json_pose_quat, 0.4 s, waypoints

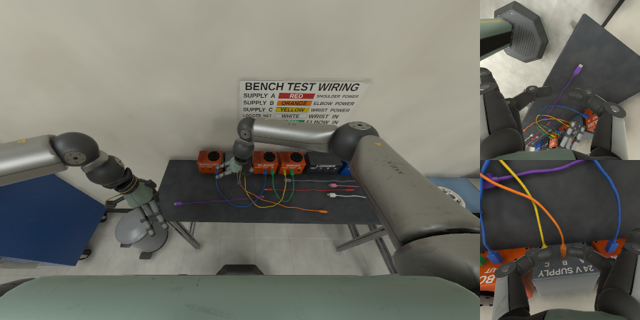R 560 8 68, 18 8 -98, -2 100 7, 17, tips 0 -18 129, 23 103 129, 0 17 130, -23 103 129. L 372 303 144, 2 -18 -98, 92 40 -6, 19, tips 0 19 129, 23 -102 130, 0 -18 131, -23 -102 130. Base. Head 0 51. Camera 132 3 708, 63 0 -78, 0 -100 0
{"right": {"position": [0.560, 0.008, 0.068], "rotation": [0.088, -0.005, 0.995, 0.037], "gripper": 0.017, "thumb": [0.000, -0.018, 0.129], "index": [0.023, 0.103, 0.129], "middle": [0.000, 0.017, 0.130], "ring": [-0.023, 0.103, 0.129]}, "left": {"position": [0.372, 0.303, 0.144], "rotation": [0.057, 0.544, 0.834, -0.071], "gripper": 0.019, "thumb": [0.000, 0.019, 0.129], "index": [0.023, -0.102, 0.130], "middle": [0.000, -0.018, 0.131], "ring": [-0.023, -0.102, 0.130]}, "base": [0.000, 0.000, 0.000], "head": [0.002, 0.890]}

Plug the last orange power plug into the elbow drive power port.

{"right": {"position": [0.481, -0.096, 0.112], "rotation": [0.080, -0.151, 0.984, 0.040], "gripper": 0.015, "thumb": [0.000, -0.017, 0.129], "middle": [0.000, 0.015, 0.130], "ring": [-0.023, 0.102, 0.130]}, "left": {"position": [0.390, 0.160, 0.122], "rotation": [0.047, 0.659, 0.746, -0.079], "index": [0.023, -0.103, 0.129]}, "head": [0.003, 0.888]}
